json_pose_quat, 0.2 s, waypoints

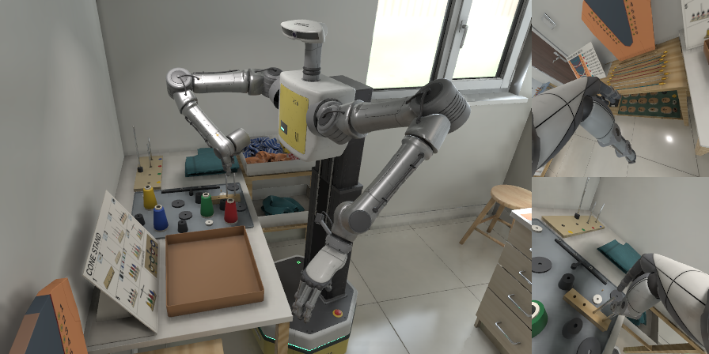R 323 -202 165, 0 -9 -100, -4 -100 9, 12, tips 15 30 135, 16 71 135, 7 47 80, -11 44 71. L 378 619 213, 0 0 -100, -92 -40 0, 104, tips 9 10 133, 25 -112 135, 6 -113 135, -11 -113 131. Base. Camera 784 1188 948, -37 -79 -49, -91 42 2
{"right": {"position": [0.323, -0.202, 0.165], "rotation": [0.043, 0.999, -0.020, 0.000], "gripper": 0.012, "thumb": [0.015, 0.030, 0.135], "index": [0.016, 0.071, 0.135], "middle": [0.007, 0.047, 0.080], "ring": [-0.011, 0.044, 0.071]}, "left": {"position": [0.378, 0.619, 0.213], "rotation": [0.001, 0.836, -0.549, 0.000], "gripper": 0.104, "thumb": [0.009, 0.010, 0.133], "index": [0.025, -0.112, 0.135], "middle": [0.006, -0.113, 0.135], "ring": [-0.011, -0.113, 0.131]}, "base": [0.000, 0.000, 0.000]}

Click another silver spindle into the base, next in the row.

{"right": {"position": [0.324, -0.203, 0.140], "gripper": 0.013, "thumb": [0.016, 0.030, 0.135], "middle": [0.007, 0.047, 0.079], "ring": [-0.011, 0.044, 0.070]}}
